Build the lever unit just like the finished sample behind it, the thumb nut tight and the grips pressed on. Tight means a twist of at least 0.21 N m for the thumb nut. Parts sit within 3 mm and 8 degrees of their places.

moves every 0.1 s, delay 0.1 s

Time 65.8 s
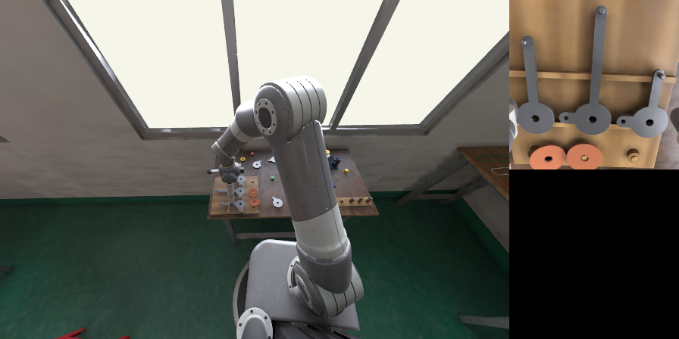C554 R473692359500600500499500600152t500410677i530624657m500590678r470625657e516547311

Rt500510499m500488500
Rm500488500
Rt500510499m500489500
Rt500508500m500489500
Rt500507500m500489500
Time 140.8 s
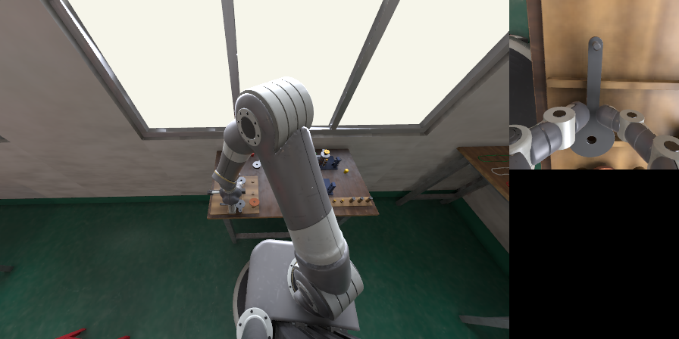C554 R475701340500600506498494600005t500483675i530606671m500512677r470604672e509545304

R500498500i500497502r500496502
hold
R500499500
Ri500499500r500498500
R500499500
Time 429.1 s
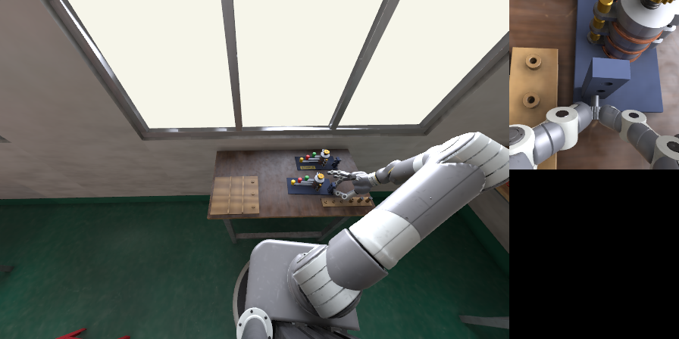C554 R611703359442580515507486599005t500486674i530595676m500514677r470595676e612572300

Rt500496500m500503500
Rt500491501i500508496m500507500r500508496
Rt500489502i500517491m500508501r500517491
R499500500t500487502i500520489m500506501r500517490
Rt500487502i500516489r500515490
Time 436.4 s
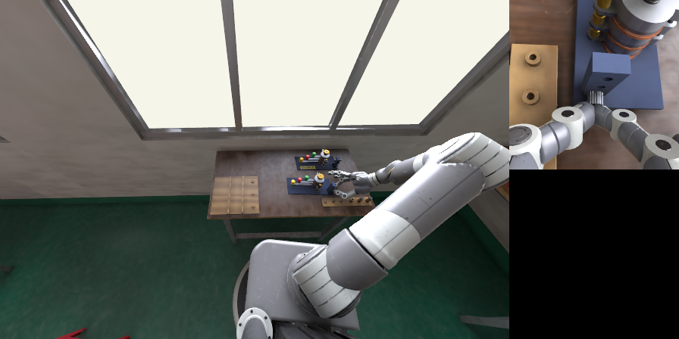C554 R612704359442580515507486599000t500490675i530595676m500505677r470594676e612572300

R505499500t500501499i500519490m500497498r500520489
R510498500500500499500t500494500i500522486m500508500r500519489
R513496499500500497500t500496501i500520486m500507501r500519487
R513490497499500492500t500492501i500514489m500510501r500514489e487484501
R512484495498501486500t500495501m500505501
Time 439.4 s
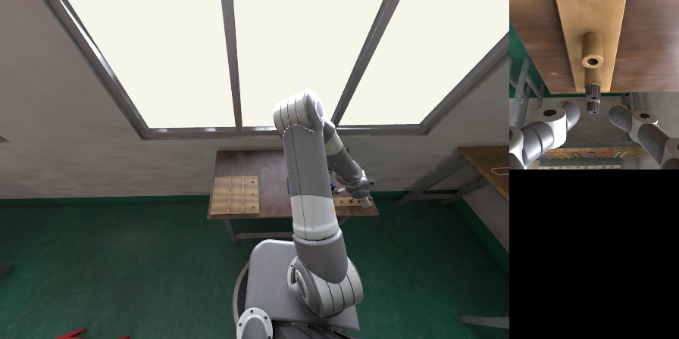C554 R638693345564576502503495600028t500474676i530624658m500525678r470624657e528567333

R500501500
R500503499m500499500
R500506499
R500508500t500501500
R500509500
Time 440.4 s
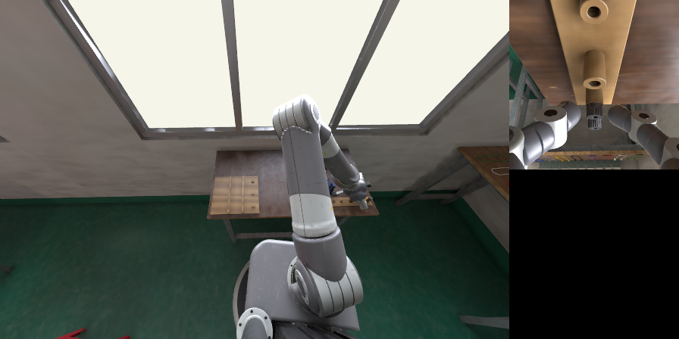C554 R638699344565576502503495600026t500474676i530624658m500524678r470624657e528572336

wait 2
R500499500t500503499m500497499
Rt500507498i500498502m500490497r500496504
R500499501t500505500i500501499m500495500r500501500
Rt500504501m500497501
Rt500503501m500498502
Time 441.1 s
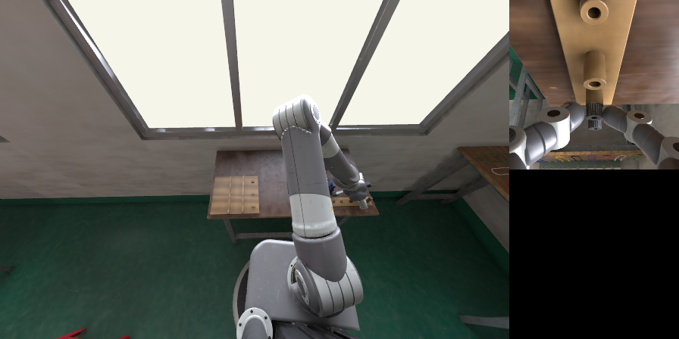C554 R638698344565576502503495600015t500479675i530623658m500518677r470624658e528571335

Rt500504500m500496500
Rt500501500m500495500
Rt500505498i500500499m500492497r500500499
Rt500511496i500497503m500484493r500497503
Rt500516493i500493506m500477489r500493506
Ri500492506r500492506
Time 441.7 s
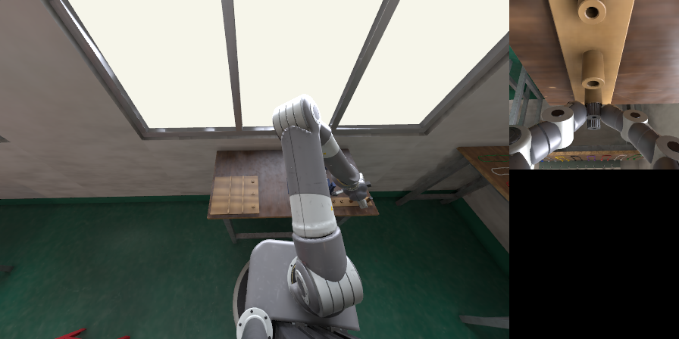C554 R638698344565576502503495600010t500481676i530620661m500515678r470620661e528571335

R500499499t500516494i500491507r500491507
R500497499i500493505m500477490r500493505
R500495500t500515494i500493504r500493504
R500493500i500496502r500496502
R500491500i500495503r500495503
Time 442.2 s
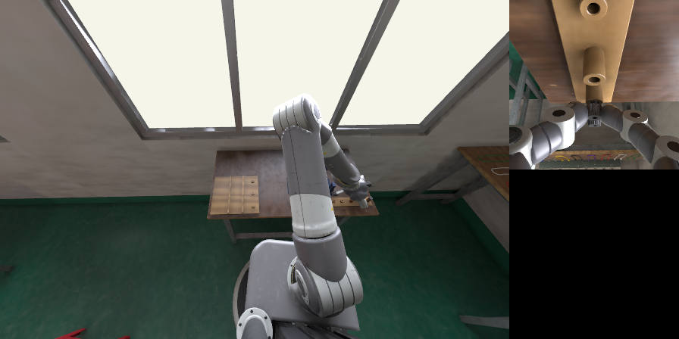C554 R638697344565576502503495600010t500482676i530608670m500515678r470608670e528570334

R500489500i500493504r500493504
R500488500
R500489500
R500490500i500496502r500496502
R500492500
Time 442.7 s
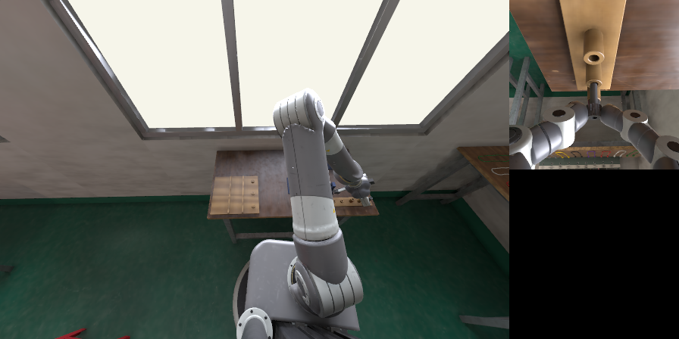C554 R638691344564576502503495600010t500482676i530601674m500515678r470601674e528564331

R501495500
R501497500
R500498500i500498501r500498501
hold
hold
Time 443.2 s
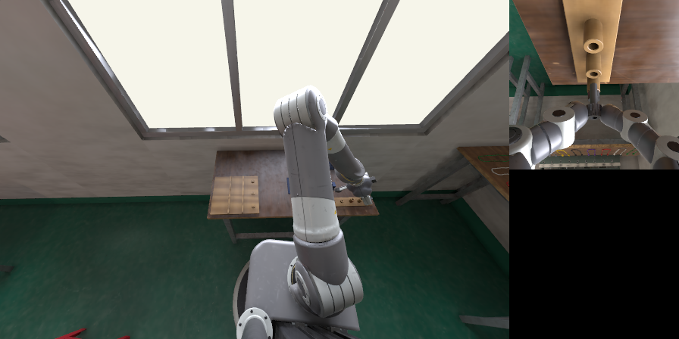C554 R638689344564576502503495600010t500482676i530597676m500515678r470597676e528563330

hold
R500499501500500502500
R499498502500500505500
R498497502500500509500
R498495504500500512500
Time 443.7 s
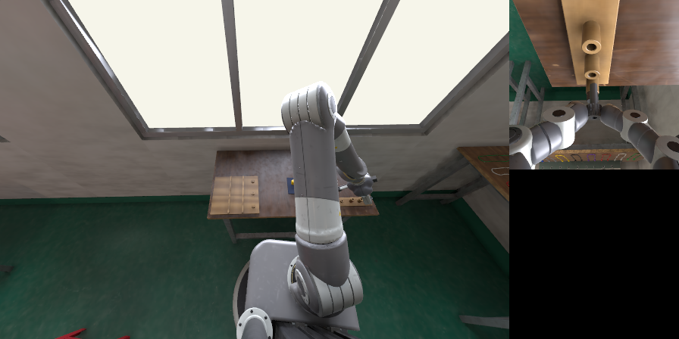C554 R637688345559581502503495600010t500482676i530597676m500515678r470597676e536556325

R498493505501500514500
R498492506501499515500e553470464
R497492505501499516500e548478466
R496494506501500516500e543485471
R496496506502500517500e539492476
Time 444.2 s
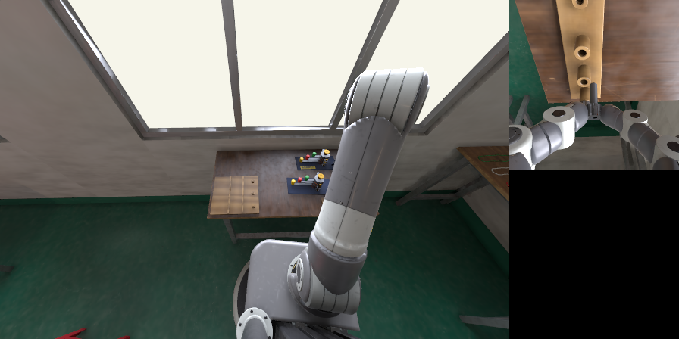C554 R635685348535593503504495600010t500482676i530597676m500515678r470597676e560543309

R495498506502500519500e537497481
R494500506501500520500
R494501506501500520500
R493503506502500520500
R493504506502500520500
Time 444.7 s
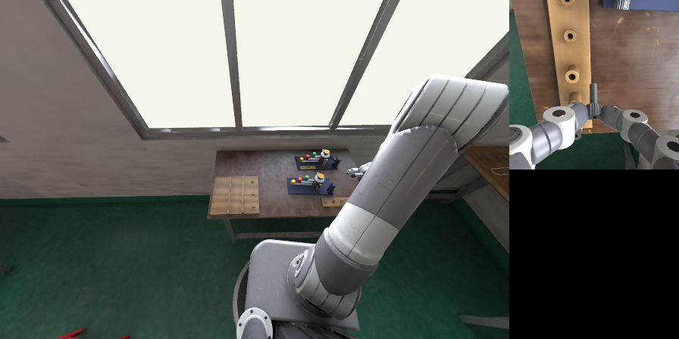C554 R631685351502600505505495600009t500482676i530597676m500515678r470597676e578545302

R493505506502499520500
R493506506501500520500
R493506505501500520500
R493506505501500520500
R493506506501500519500
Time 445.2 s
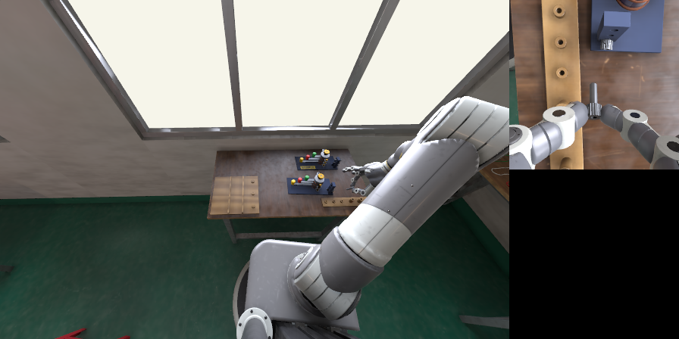C554 R626688354466594507506495600009t500482676i530597676m500515678r470597676e595555302

R493507506501500519500
R492507506501500519500
R492508505501500520500
R491509505501501519500
R490513505501501517500
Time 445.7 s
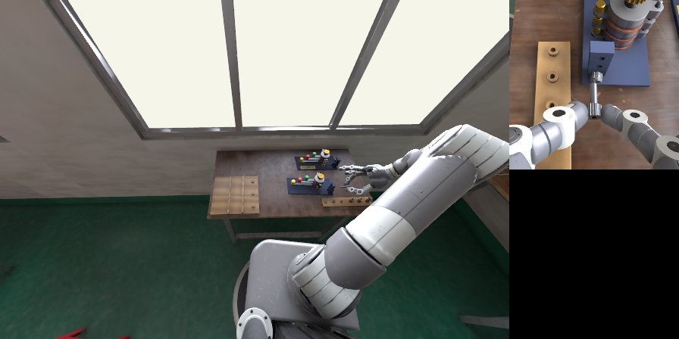C554 R621691358436576508508496600009t500482676i530597676m500515678r470597676e610573303

R490515504501500514500
R492514503501500509500
R494511501500500505500
R495507500500500503500
R497505500
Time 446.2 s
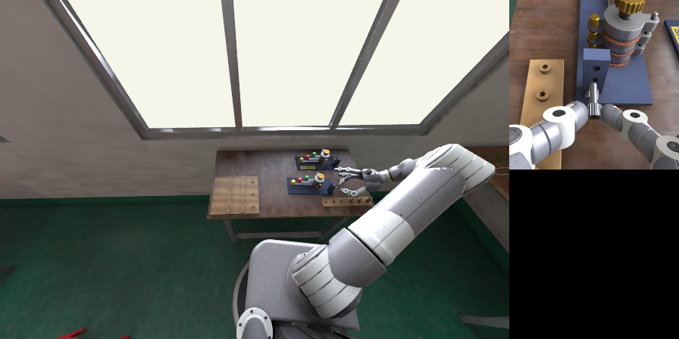C554 R617697359424565509508496600009t500482676i530597676m500515678r470597676e617585304

hold
R500501500
hold
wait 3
R499499500
R498499500
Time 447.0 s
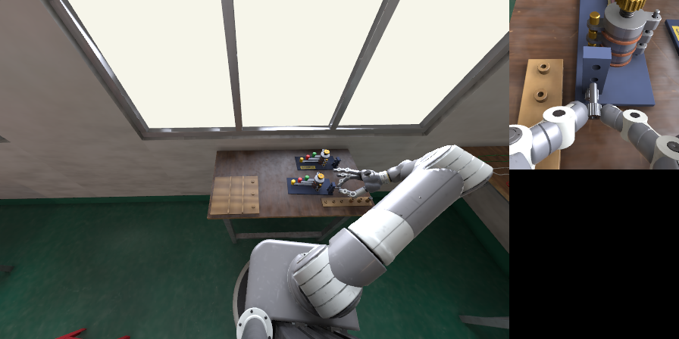C554 R617698359424565509508496600009t500482676i530597676m500515678r470597676e617585304

hold
R499500500
R499500501
hold
hold
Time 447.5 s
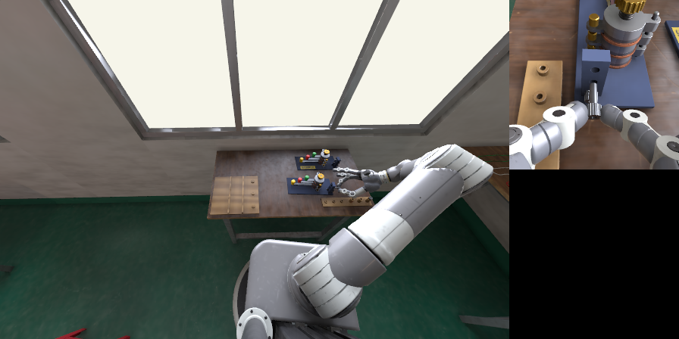C554 R616698359424565509508496600009t500482676i530597676m500515678r470597676e617585305

hold
hold
R500499499
R499499499
hold
R498500500
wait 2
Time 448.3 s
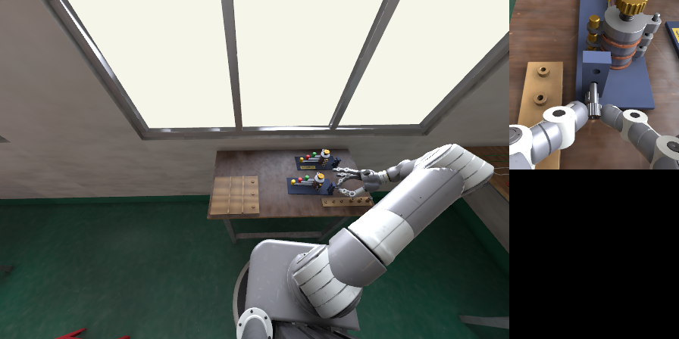C554 R616698359424565509508496600009t500482676i530597676m500515678r470597676e616584304

R499500500
R498500500
hold
hold
hold
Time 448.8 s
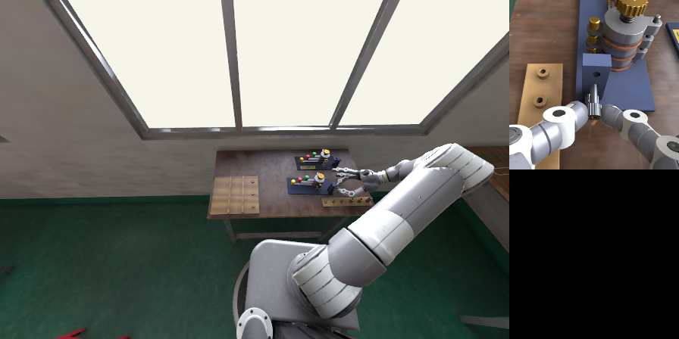C554 R615698359424565509508496600009t500482676i530597676m500515678r470597676e616584304

hold
R499499500
hold
R498500501
R497500501
R496500500
R496500500
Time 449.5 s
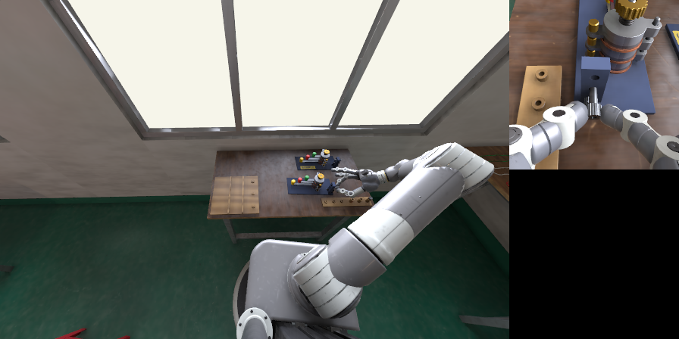C554 R614698359424565509508496600009t500482676i530597676m500515678r470597676e616583305

R496500500
R496499500
R496499500
R496499500
R496500500
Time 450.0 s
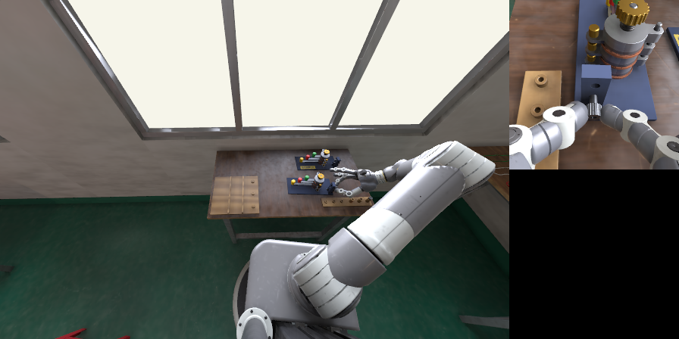C554 R612697359424565509508496600009t500482676i530597676m500515678r470597676e615582305

R497500500
R498500500
hold
R499500500
hold
hold
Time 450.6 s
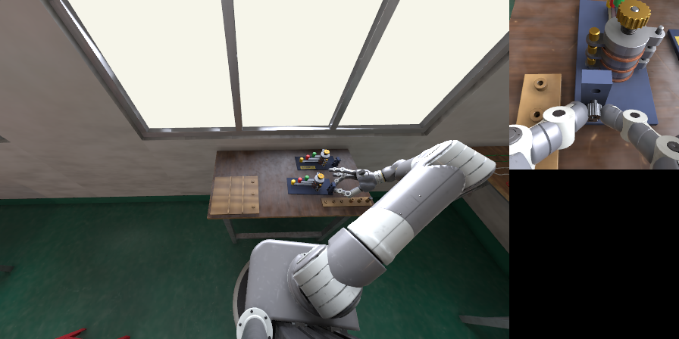C554 R611698359424565509508496600009t500482676i530597676m500515678r470597676e615582305

hold
Rt500508497m500488495
Rt500501500m500499500
Rt500498500m500501500
Rt500497500m500502500
Rt500496499m500503499
Rt500494500i500508496m500506500r500508496
Ri500516491r500516491
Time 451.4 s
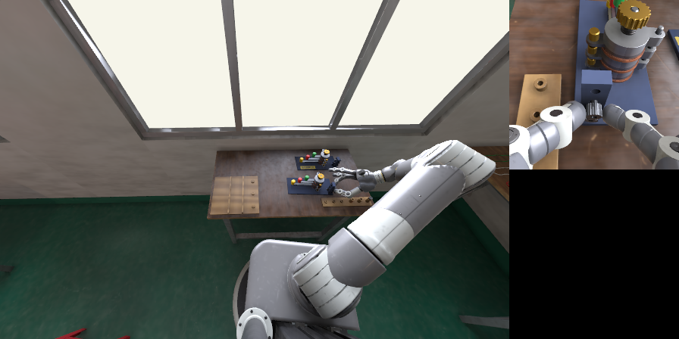C554 R611698359424565509508496600017t500479676i530597676m500519678r470597676e615582305

Ri500521487r500521487
Ri500517488r500517488
hold
Ri500507494r500507494
Ri500505496r500505496
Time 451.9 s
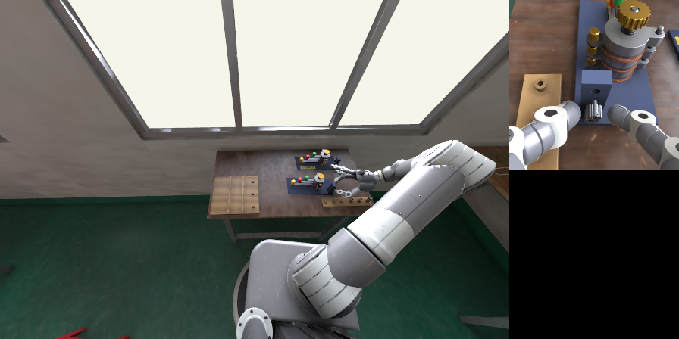C554 R611698359424565509508496600025t500474676i530620661m500523678r470620661e615582305

hold
hold
R502499500
R504499500
R507498499
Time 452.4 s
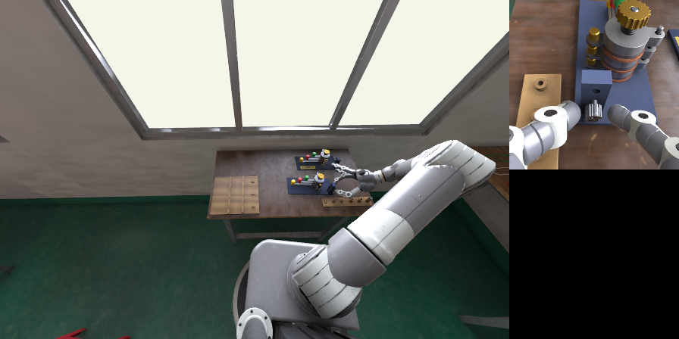C554 R611697360424565509508496600025t500474676i530624657m500523678r470624657e615582305

R510497499
R514494499500500497500
R517492498500500493500
R515490497500500488500
R512490496499500484500m500501500
